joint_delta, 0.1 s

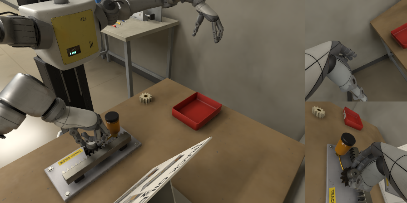R joints 105 88 -126 103 -41 29 131, 576 -326 75, 0 0 -100, 66 75 0, 32, tips 15 26 134, 26 75 135, 6 75 136, -11 44 71. L joints 58 84 -37 123 74 -80 54, 607 364 211, 0 0 -100, -100 0 0, 104, tips 9 10 133, 25 -112 135, 7 -113 135, -11 -113 131. Torso joints 620. Base. Camera 967 -545 542, -47 64 -61, 80 60 1

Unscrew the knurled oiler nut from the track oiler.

R500500500500500500500496t501503500i500498500m500497500r500500500 B500500500
